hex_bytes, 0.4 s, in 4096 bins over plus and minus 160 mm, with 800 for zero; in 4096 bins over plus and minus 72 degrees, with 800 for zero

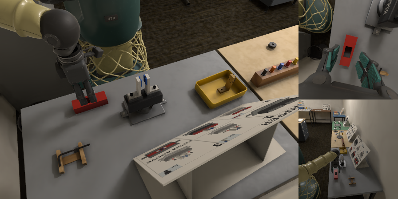R -200 522 405, 1 100 1, 34 1 -94, 59. Camera 601, 0 81 58, 100 0 0

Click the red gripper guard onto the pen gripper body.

80A7F38B57FA7F07C8791
